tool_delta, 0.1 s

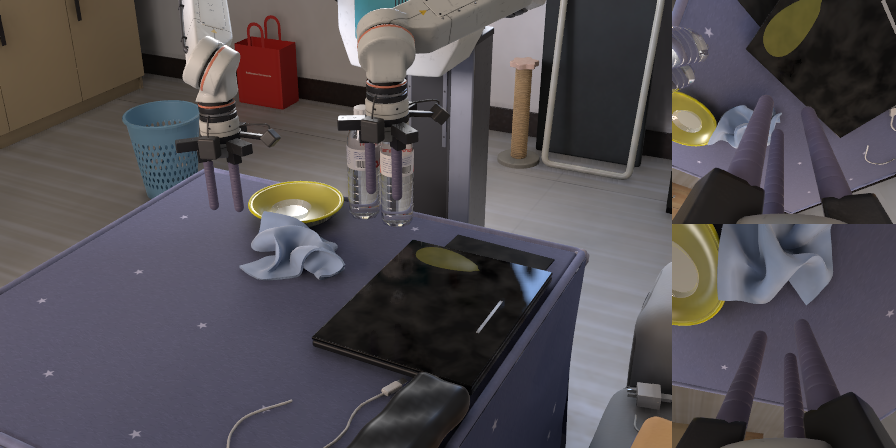R -213 680 1422, 4 100 -5, 64 -7 -76, 40. L 65 619 1330, 1 100 1, 44 0 -90, 40. Camera 1460, -2 46 89, 100 4 0

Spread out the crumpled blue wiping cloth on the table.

R498531521498498509499 L455504522500499516499
